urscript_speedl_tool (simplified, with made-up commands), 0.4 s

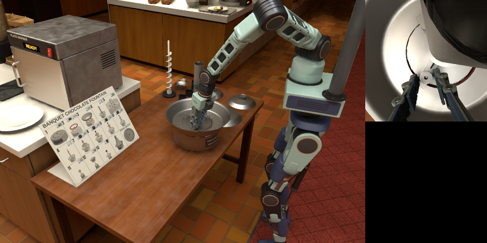R 79 780 1187, -14 97 18, 77 0 63, 31. Base. Camera 923, 1 54 84, 100 -1 0

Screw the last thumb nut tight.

speedl(in_tool([0.000, 0.000, -0.001, 0.00, 0.00, 0.02]), a=5)
rq_move(225)
set_base([0.000, 0.000, 0.000])
